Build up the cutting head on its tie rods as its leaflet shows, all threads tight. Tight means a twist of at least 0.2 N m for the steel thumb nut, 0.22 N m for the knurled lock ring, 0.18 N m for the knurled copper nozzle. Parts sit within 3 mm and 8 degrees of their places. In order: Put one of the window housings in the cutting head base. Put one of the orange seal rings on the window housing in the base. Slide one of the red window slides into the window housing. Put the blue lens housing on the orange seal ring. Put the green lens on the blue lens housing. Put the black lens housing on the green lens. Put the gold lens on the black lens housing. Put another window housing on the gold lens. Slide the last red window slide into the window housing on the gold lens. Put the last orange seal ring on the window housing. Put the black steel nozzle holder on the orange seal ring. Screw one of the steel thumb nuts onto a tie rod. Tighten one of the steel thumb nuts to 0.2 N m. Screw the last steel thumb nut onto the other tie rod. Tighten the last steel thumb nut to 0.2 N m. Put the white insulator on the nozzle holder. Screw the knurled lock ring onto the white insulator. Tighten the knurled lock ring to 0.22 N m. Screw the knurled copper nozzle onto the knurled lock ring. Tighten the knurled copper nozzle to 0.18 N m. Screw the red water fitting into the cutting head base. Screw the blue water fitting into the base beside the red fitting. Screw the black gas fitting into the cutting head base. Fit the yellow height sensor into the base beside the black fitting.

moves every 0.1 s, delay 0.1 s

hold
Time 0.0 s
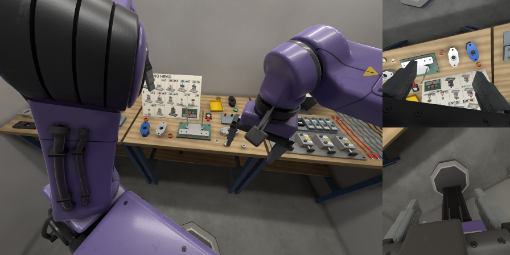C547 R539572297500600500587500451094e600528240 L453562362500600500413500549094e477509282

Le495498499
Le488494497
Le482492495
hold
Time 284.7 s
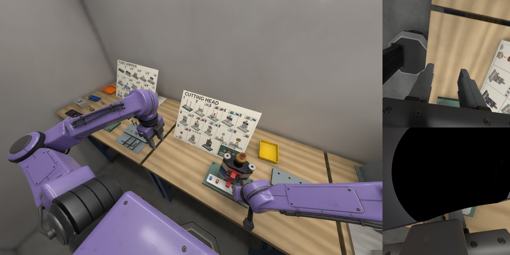C547 R552651293503595532600500493012e603539248 L462614333500600500549500587042e387580302

R500505500
R500507500
R500510500
R500512500
R500513500
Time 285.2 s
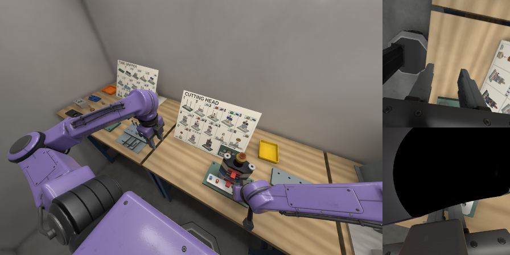C547 R552651293503594533600499492012e603540249 L463615333500600500549500587042e388581303

hold
R500512500498500501500
hold
hold
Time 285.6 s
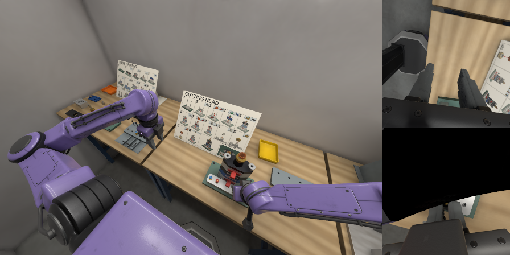C547 R552651294503594534600499493012e603540249 L463615333500600500549500587042e388581303

hold
R500508499498500501506
R500505499e502505501
R500502499e502502500
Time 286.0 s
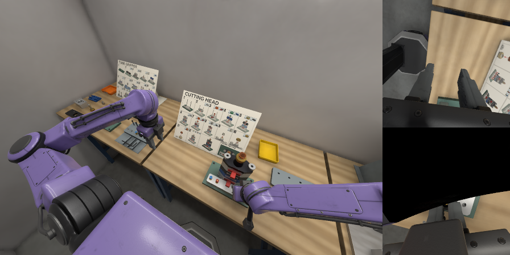C547 R552651293503594533600500492012e604540249 L463615333500600500549500587042e388581303

R500499500e501500499
R500498500e500498499
Re500499499
hold
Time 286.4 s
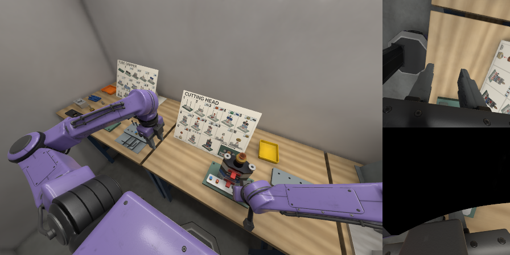C547 R552651293502595532600500492012e603540248 L462614333500600500549500587042e387580302

hold
R500498500500500500510
R500498500500500500509
hold
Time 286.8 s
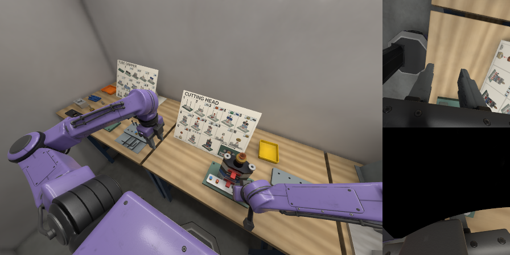C547 R552651293502595532600500492021e603540248 L462614333500600500549500587042e387580302

hold
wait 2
R500494499
R501487499
R508477498500502500500
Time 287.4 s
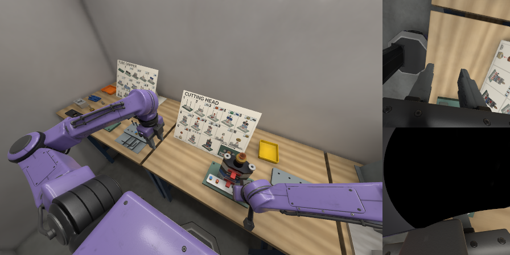C547 R552650293502595531600500492021e604538246 L462615333500600500549500587042e387580302

R519472496499504500500
R539475493498507500500e520486457
R557483491497509500500e529495448
R571493493497510500500e532506446
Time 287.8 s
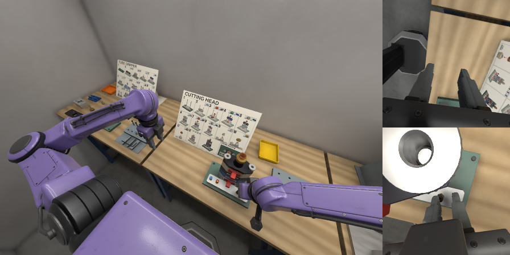C547 R560641291504595530599500488021e609533234 L463615333500600500549500587042e388581302

R577499498497510500500e529511450
R578503503497510500500e524515458
R577505507497510500510e520517466
R577506509497510500500e516518474
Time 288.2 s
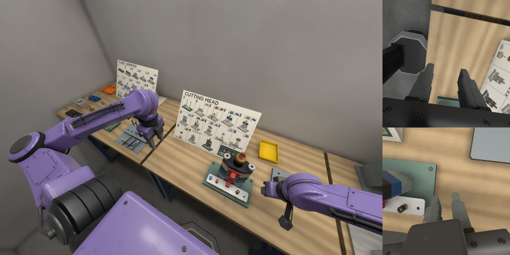C547 R584641291506596527597501476021e618538218 L462614333500600500549500587042e387581302

R577507510497510500500e514519481
R578508510497509500500
R577507510498508500500
R577508510498507500500
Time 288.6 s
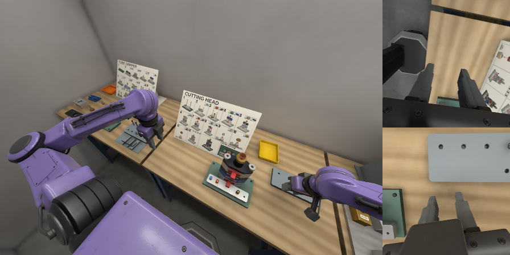C547 R610643294508597523594500466031e622544213 L462615333500600500549500587042e387581302

R575508511498508500500e507518502
R569509510498509500500e506519508
R559510508498509501500
R541511505498508500500
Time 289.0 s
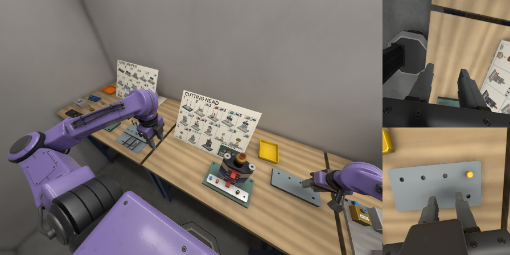C547 R634646297509598520590500457031e625551215 L462615333500600500549500587042e387581302

R524511503499506500500
R509508501
R503504501
hold
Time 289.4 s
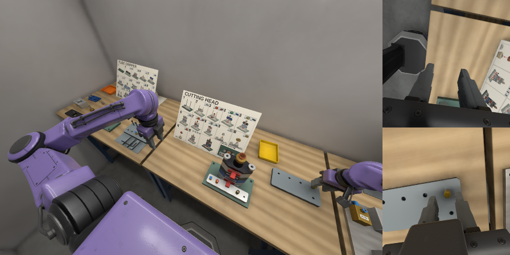C547 R643649298509598518587500452031e625553217 L462615333500600500549500587042e387580302

hold
hold
R501502501
R502505502
R502510502
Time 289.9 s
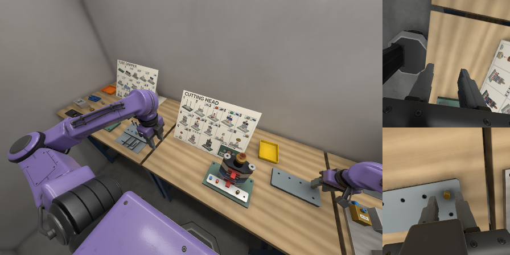C547 R643649299510598518587500452031e625553218 L462615333500600500549500587042e387580302

R502513502
R501515501
R501513500
R500509500
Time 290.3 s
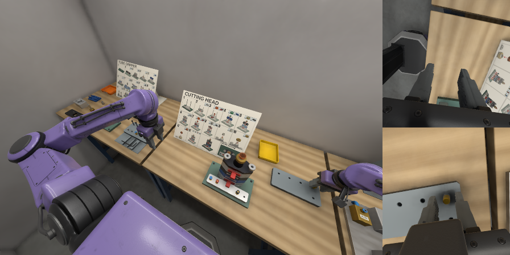C547 R644654299510598518587500451031e625555220 L462615333500600500549500587042e387580302

hold
hold
R500500500500500500469
hold
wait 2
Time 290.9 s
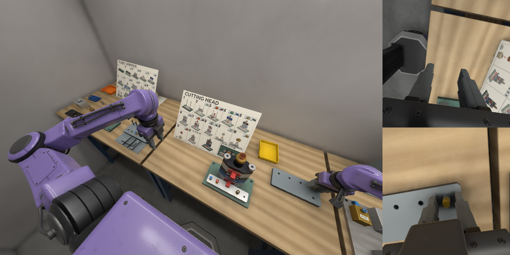C547 R644656299510598518588500452031e625555221 L462615333500600500549500587042e387580302

hold
hold
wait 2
R500495500
R500491500
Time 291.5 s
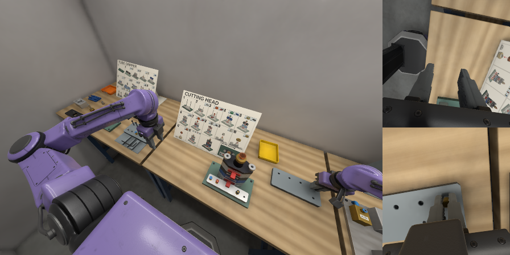C547 R644655299510598518588500452011e625555221 L462615333500600500549500587042e387580302

R497488499
R491488497
R477488492e499489489
R463489488e498486487
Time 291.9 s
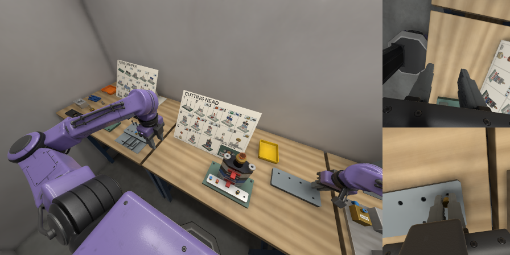C547 R641651298510598518587500451011e624552218 L462615333500600500549500587042e387580302

R446490483e496482487
R436491480e494479490
R428491478e491476495
R426492479e489476501
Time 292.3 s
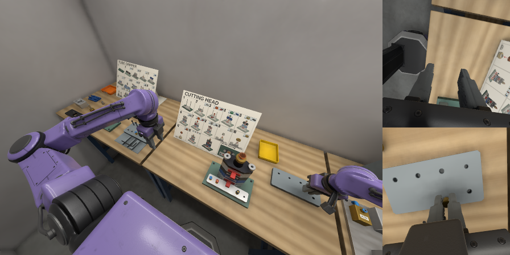C547 R622648292510598518587500451011e623546214 L462615333500600500549500587042e387580302

R424493481e486476510
R424494485e483476520
R423494490e479477530
R422495495e475478539
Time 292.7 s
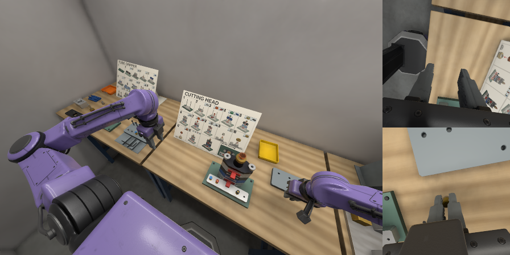C547 R596646287510598518587500451011e617537220 L462615333500600500549500587042e387580302

R422496499e470481545
R422497503e465485550
R428499505e464489548
R437502506e465494544
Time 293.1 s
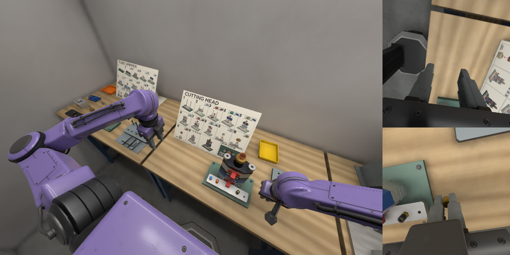C547 R571644288511598518587499451011e606531235 L462615333500600500549500587042e387580302

R456506504e474500533
R473509502500500501500
R488508501
hold
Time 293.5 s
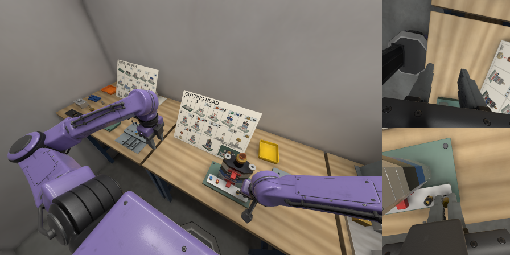C547 R559647288510598517587500451011e599531245 L463615333500600500549500587042e387580302

hold
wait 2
R501502500
R501505500
R501507500
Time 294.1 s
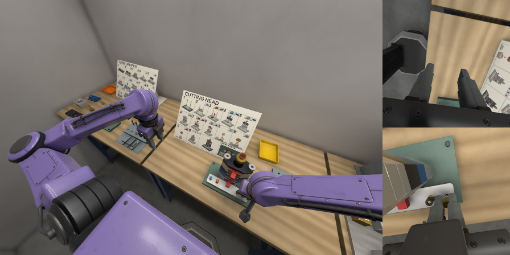C547 R559647289510598518587500451011e599532246 L462615333500600500549500587042e387581302

R500508500
R500507500
R500507500
hold
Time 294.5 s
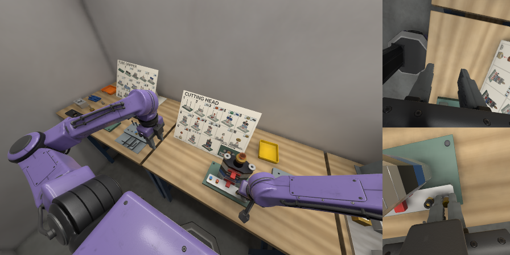C547 R559650289510598518587500451011e598533247 L462615333500600500549500587042e387581302

hold
hold
R500503500
R500505500
R500507500
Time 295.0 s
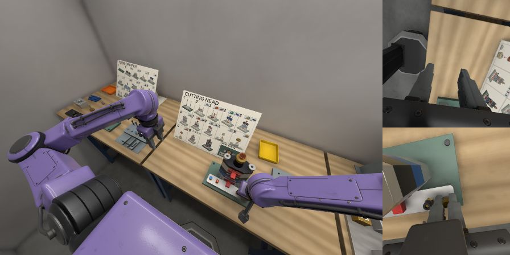C547 R559651289510598518587500451011e598533248 L462615333500600500549500587042e387581302

R500509500
R500511500
R500512500
R500512500
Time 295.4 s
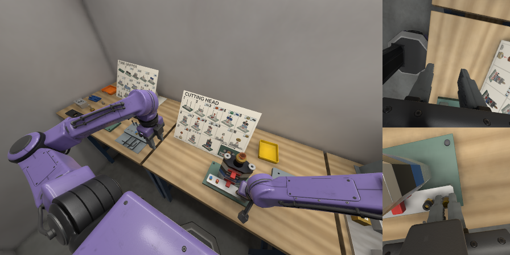C547 R559651289510598518587500451011e598533249 L463615333500600500549500587042e388581303

hold
hold
R500508500498500501506
R500505500
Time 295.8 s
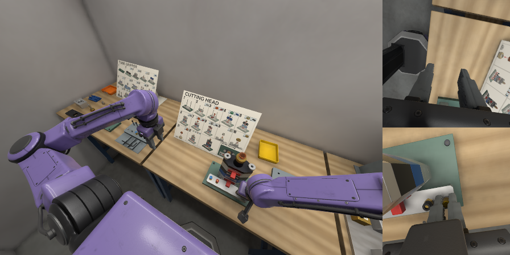C547 R559651289511598519587500451011e598533249 L463615333500600500549500587042e388581303

R500501500
R500498500e504501497
hold
R500497500500500500506
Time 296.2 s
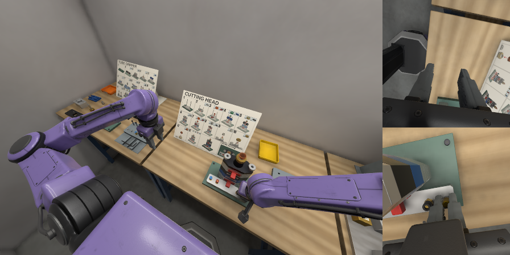C547 R559651288510598517587500451011e598533248 L462614333500600500549500587042e387580302

hold
hold
hold
R500497500500500500510
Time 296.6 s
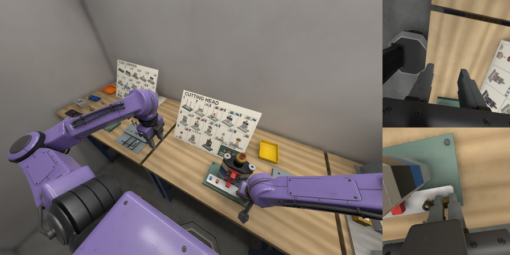C547 R559651288510598517587500451011e598534248 L462614333500600500549500587042e387580302

R500497500500500500509
R500500499
hold
hold
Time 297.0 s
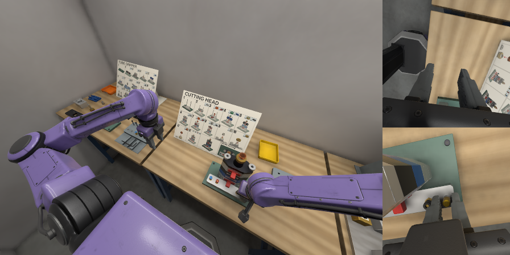C547 R559650289510598517587500451020e598533248 L462614333500600500549500587042e387580302

hold
hold
R500496500
R500490500
R500479500
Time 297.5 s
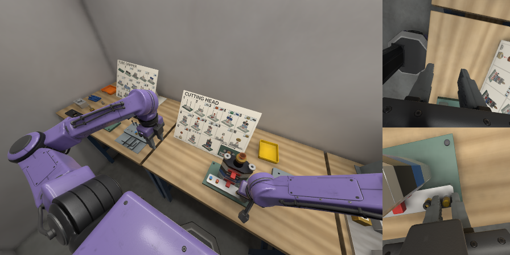C547 R559649289510598517587500451020e598533247 L462615333500600500549500587042e387580302

R502469499
R511461496e513483464
R523459493e522486453
R539468488e531495445
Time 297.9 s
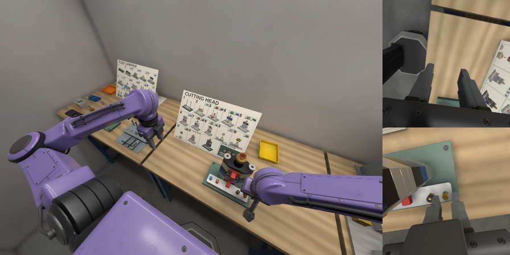C547 R562638288510598517587500451020e602527236 L463615333500600500549500587042e388580302

R551480485e533503443
R557490482e534511441
R558494482e530516442
R552495483e524517447
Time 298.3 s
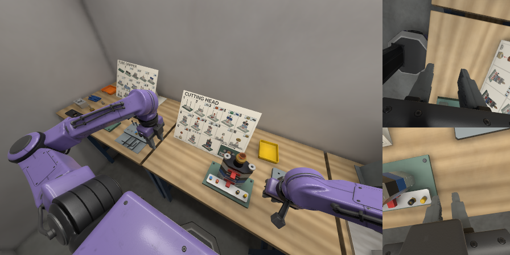C547 R579632283509598518587501452020e613530216 L462615333500600500549500587042e387581302

R544496486500500499540e517517455
R532497489
R522499493
R512500496
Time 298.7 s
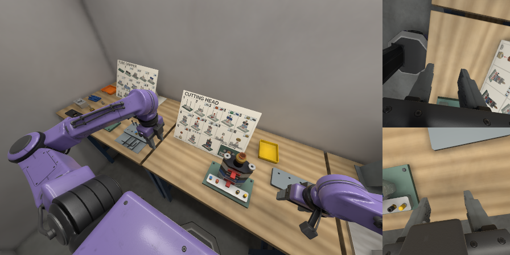C547 R591630279509598518588501452060e618535203 L462614333500600500549500587042e387580302

R506500499499501500500
hold
hold
hold
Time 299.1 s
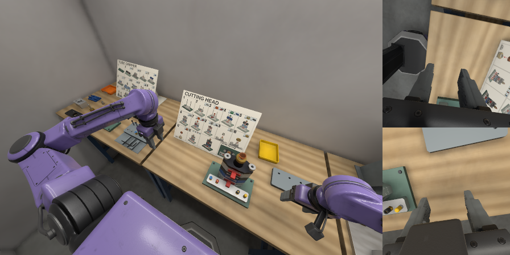C547 R593630278509598517587500451060e618535202 L462614333500600500549500587042e387580302

hold
hold
hold
hold
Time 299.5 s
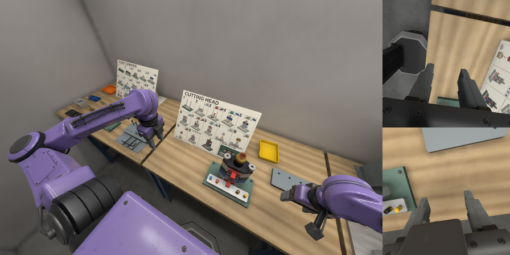C547 R593630278509598517587500451060e618535202 L462614333500600500549500587042e387580302

hold
hold
hold
hold
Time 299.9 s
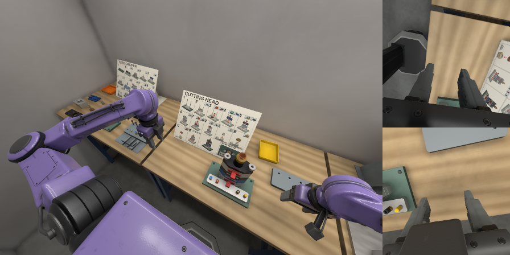C547 R593630278509598517587500451060e618535202 L462614333500600500549500587042e387580302

done
